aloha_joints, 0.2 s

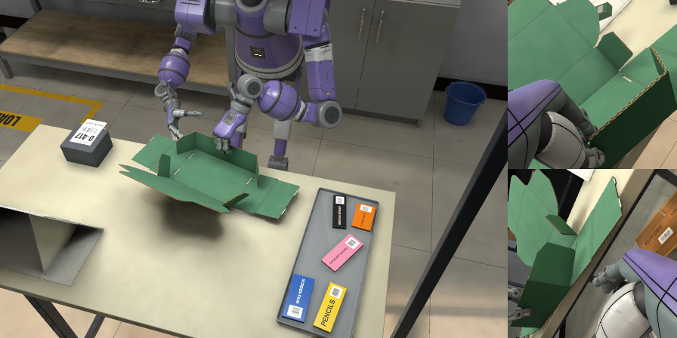R joints -15 26 9 111 131 -40 -8, 305 -174 799, 24 97 7, 93 -21 -30, 96, tips 15 -13 123, 21 105 124, 4 106 125, -13 107 121. L joints 56 21 -49 130 13 -93 37, 430 -4 857, 8 -3 -100, -91 40 -8, 0, tips 15 -40 123, 21 -53 125, 4 -52 125, -12 -48 121. Torso joints 390. Base. Camera 1414 398 1916, -64 -20 -74, -28 96 -2
[0.985, 0.370, -0.857, 2.272, 0.234, -1.632, 0.640, 0.00, 0.015, -0.040, 0.123, 0.021, -0.053, 0.125, 0.004, -0.052, 0.125, -0.012, -0.048, 0.121, -0.263, 0.451, 0.159, 1.943, 2.288, -0.706, -0.139, 1.00, 0.015, -0.013, 0.123, 0.021, 0.105, 0.124, 0.004, 0.106, 0.125, -0.013, 0.107, 0.121, 0.390, 0.000, 0.000, 0.000]

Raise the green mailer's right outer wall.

[0.981, 0.373, -0.859, 2.272, 0.229, -1.624, 0.641, 0.00, 0.014, -0.068, 0.109, 0.019, -0.034, 0.115, 0.004, -0.048, 0.123, -0.011, -0.043, 0.119, -0.246, 0.453, 0.156, 1.930, 2.293, -0.711, -0.135, 1.00, 0.015, -0.013, 0.123, 0.021, 0.105, 0.124, 0.004, 0.106, 0.125, -0.013, 0.107, 0.121, 0.390, 0.000, 0.000, 0.000]
